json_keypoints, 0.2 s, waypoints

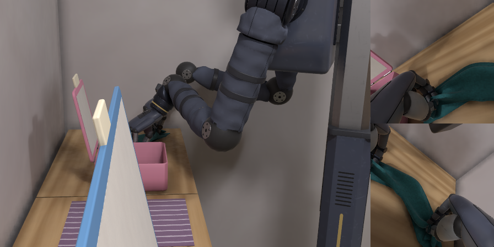R 512 -143 21, -1 0 -100, 92 38 0, 0, tips 13 38 125, 17 51 126, 4 51 125, -12 47 122, -27 49 109. L 475 57 17, 0 0 -100, -79 -61 0, 0, tips 16 -43 122, 21 -57 125, 5 -55 124, -12 -53 122, -27 -55 109. Base. Camera -138 1306 510, 34 -90 -28, -94 -35 1
{"right": {"points": [512.4, -143.4, 140.9, 502.6, -147.0, 20.9, 521.1, -139.3, 20.8], "thumb": [12.5, 38.3, 125.1], "index": [16.9, 51.3, 125.6], "middle": [3.8, 51.1, 125.5], "ring": [-12.4, 47.4, 122.0], "little": [-27.4, 48.8, 109.4]}, "left": {"points": [475.6, 56.5, 137.0, 467.5, 50.8, 17.0, 483.4, 63.0, 17.0], "thumb": [16.0, -42.6, 121.6], "index": [21.3, -57.1, 124.6], "middle": [4.6, -54.8, 123.8], "ring": [-12.3, -52.9, 121.6], "little": [-27.5, -54.9, 109.1]}, "base": [0.0, 0.0, 0.000]}

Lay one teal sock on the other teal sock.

{"right": {"points": [512.6, -143.5, 140.1, 502.5, -147.1, 20.1, 521.2, -139.3, 20.0], "thumb": [16.5, 53.3, 119.1], "index": [19.9, 43.3, 122.6], "middle": [3.8, 52.1, 124.5], "ring": [-13.4, 54.4, 123.0], "little": [-28.4, 54.8, 110.4]}, "left": {"points": [475.8, 56.5, 136.4, 467.4, 50.7, 16.4, 483.6, 63.2, 16.4], "thumb": [16.0, -47.6, 119.6], "index": [20.3, -54.1, 122.6], "middle": [4.6, -57.8, 123.8], "ring": [-13.3, -58.9, 122.6], "little": [-28.5, -59.9, 110.1]}, "base": [0.1, 0.0, 0.000]}
